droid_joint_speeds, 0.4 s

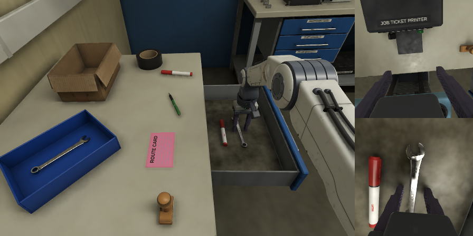R joints 88 77 51 0 53 -1, 301 -766 715, 0 0 -100, -100 -6 0, 36. L joints -44 20 69 0 91 44, 591 -119 1162, 0 0 -100, 0 -100 0, 80. Torso joints 666. Camera 503 -180 1348, 6 -72 -70, -100 -4 -5

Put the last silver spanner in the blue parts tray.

[0.00, 0.03, -0.02, 0.00, -0.01, 0.00, 0.55, 0.00, 0.00, 0.00, 0.00, 0.00, 0.00, 0.00, 0.000]
